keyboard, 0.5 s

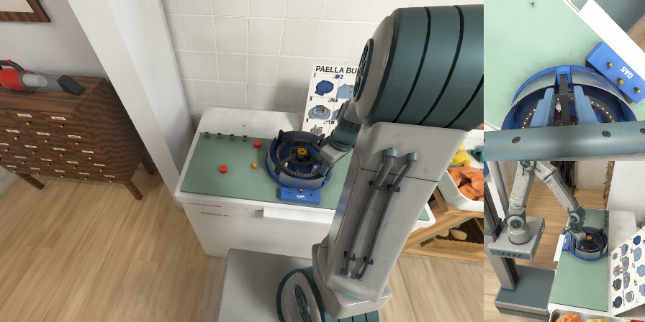R 280 558 410, 0 100 0, -79 0 -61, 25. Base. Camera 661, 0 78 62, 100 0 0

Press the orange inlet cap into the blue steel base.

> a5 r27 w2 q3 x6
